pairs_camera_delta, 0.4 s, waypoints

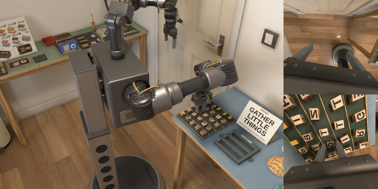R 344 89 1519, 4 78 63, -92 28 -29, 31. L 193 -353 1759, 4 77 63, 36 58 -73, 110. Base. Camera 1070, -4 -77 -63

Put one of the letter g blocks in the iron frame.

R: position x=+1 y=+5 z=+5 rotation rx=+0.1 ry=+0.1 rz=+0.0 | L: position x=+0 y=+0 z=+0 | base forward=+0 left=+0 turn_left=+0.0
